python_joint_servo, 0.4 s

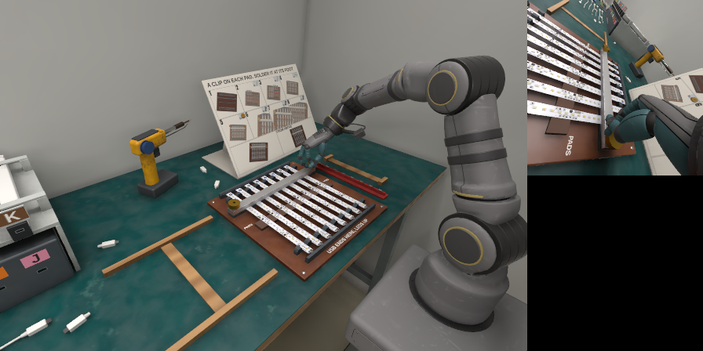R joints 20 23 -7 95 45 64 -102, 492 -86 38, 0 0 -100, 58 82 0, 0, tips 27 49 95, 17 33 99, 4 54 106. Torso joints 378. Base. Camera 58 531 450, 62 -59 -52, -68 -73 2
arm.servo_j([0.342, 0.396, -0.124, 1.655, 0.781, 1.122, -1.772])
arm.gripper.move(0.000)
arm.move_thumb(0.027, 0.049, 0.095)
arm.move_index(0.017, 0.033, 0.099)
arm.move_middle(0.004, 0.054, 0.106)
torso.move(0.378)
base.move(0.000, 0.000, 0.000)

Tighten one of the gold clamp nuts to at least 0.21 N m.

arm.servo_j([0.374, 0.514, -0.093, 1.443, 0.711, 1.344, -1.907])
arm.gripper.move(0.050)
arm.move_thumb(0.013, 0.009, 0.105)
arm.move_index(0.018, 0.071, 0.105)
arm.move_middle(0.003, 0.070, 0.106)
